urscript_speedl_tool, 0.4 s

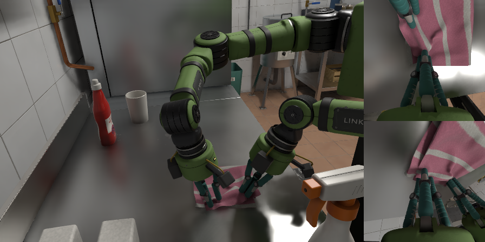R 37 457 480, 25 97 3, 39 -13 91, 17. L 123 455 496, -40 91 7, -30 -21 93, 6. Camera 476, -3 46 89, 100 7 0

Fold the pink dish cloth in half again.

speedl(in_tool([0.018, 0.012, 0.003, 0.01, 0.00, 0.00]), a=5) # right
rq_move(240) # right
speedl(in_tool([0.000, 0.000, 0.000, 0.00, 0.00, 0.00]), a=5) # left
rq_move(237) # left
